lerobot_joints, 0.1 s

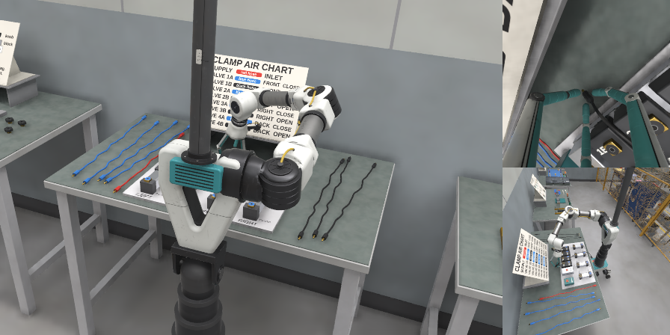R joints 109 8 -116 72 -76 53 56, 660 142 868, 26 22 -94, -96 -5 -28, 27, tips 0 -20 200, 17 10 200, -18 10 199. Torso joints 281. Base. Camera -999 -439 1803, 84 25 -48, 31 -95 5
{"j1.pos": 109.3, "j2.pos": 8.0, "j3.pos": -116.2, "j4.pos": 71.8, "j5.pos": -75.8, "j6.pos": 53.1, "j7.pos": 55.7, "grip.pos": 16, "thumb_x.pos": 0.0, "thumb_y.pos": -20.2, "thumb_z.pos": 199.8, "index_x.pos": 17.2, "index_y.pos": 10.0, "index_z.pos": 199.8, "middle_x.pos": -17.7, "middle_y.pos": 9.6, "middle_z.pos": 199.4, "t1.pos": 281.2, "forward.pos": 0.0, "left.pos": 0.0, "turn_left.pos": 0.0}

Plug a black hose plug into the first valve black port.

{"j1.pos": 109.0, "j2.pos": 7.8, "j3.pos": -116.2, "j4.pos": 71.6, "j5.pos": -75.8, "j6.pos": 53.0, "j7.pos": 55.6, "grip.pos": 16, "thumb_x.pos": 0.0, "thumb_y.pos": -20.1, "thumb_z.pos": 199.8, "index_x.pos": 17.6, "index_y.pos": 10.1, "index_z.pos": 199.9, "middle_x.pos": -17.6, "middle_y.pos": 9.5, "middle_z.pos": 199.5, "t1.pos": 281.2, "forward.pos": 0.0, "left.pos": 0.0, "turn_left.pos": 0.0}
